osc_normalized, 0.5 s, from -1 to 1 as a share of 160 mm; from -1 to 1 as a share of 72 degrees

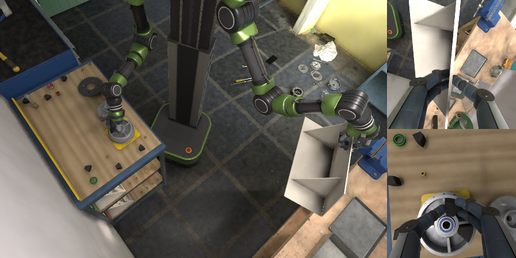R 452 -225 951, 28 -22 -93, -52 -85 5, 17, tips 0 -18 144, 12 15 146, -12 18 146. L 341 781 1344, 2 23 -97, 7 97 23, 0, tips 0 6 145, 12 -8 146, -12 -8 146. Base. Camera 904 296 2176, -44 -9 -89, -33 94 7

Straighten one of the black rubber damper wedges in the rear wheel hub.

[0.010, -0.007, 0.021, 0.053, 0.070, 0.008, 0.97, 0.000, 0.000, 0.000, 0.000, 0.000, 0.000, 0.000, -0.013, 0.000, 0.000, 0.000, 0.000, 0.000, 0.000, 0.000, 1.00, 0.000, 0.000, 0.000, 0.000, 0.000, 0.000, 0.000, 0.000, 0.000, 0.000, 0.000, 0.000]
